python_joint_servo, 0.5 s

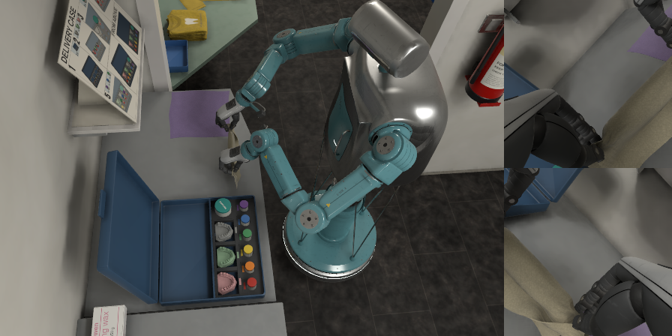R joints 56 30 -65 107 28 -83 59, 502 -98 106, -1 0 -100, 99 11 -1, 1, tips 14 36 124, 21 50 126, 4 54 125. L joints 49 23 -57 107 20 -90 55, 495 83 106, -1 0 -100, -100 6 1, 1, tips 15 -35 125, 21 -51 126, 5 -52 125. Torso joints 379. Base. Camera 523 939 1454, -6 -54 -84, -100 6 4
right.servo_j([0.974, 0.521, -1.131, 1.875, 0.484, -1.450, 1.024])
right.gripper.move(0.001)
right.move_thumb(0.014, 0.036, 0.124)
right.move_index(0.021, 0.050, 0.126)
right.move_middle(0.004, 0.054, 0.125)
left.servo_j([0.850, 0.403, -0.990, 1.873, 0.356, -1.573, 0.967])
left.gripper.move(0.001)
left.move_thumb(0.015, -0.035, 0.125)
left.move_index(0.021, -0.051, 0.126)
left.move_middle(0.005, -0.052, 0.125)
torso.move(0.379)
base.move(0.000, 0.000, 0.000)

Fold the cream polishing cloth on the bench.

right.servo_j([1.040, 0.512, -1.098, 1.871, 0.554, -1.502, 0.998])
right.gripper.move(0.000)
right.move_thumb(0.016, 0.046, 0.121)
right.move_index(0.020, 0.043, 0.123)
right.move_middle(0.004, 0.052, 0.124)
left.servo_j([0.929, 0.393, -0.972, 1.870, 0.423, -1.627, 0.957])
left.gripper.move(0.000)
left.move_thumb(0.016, -0.048, 0.121)
left.move_index(0.021, -0.042, 0.122)
left.move_middle(0.004, -0.048, 0.124)
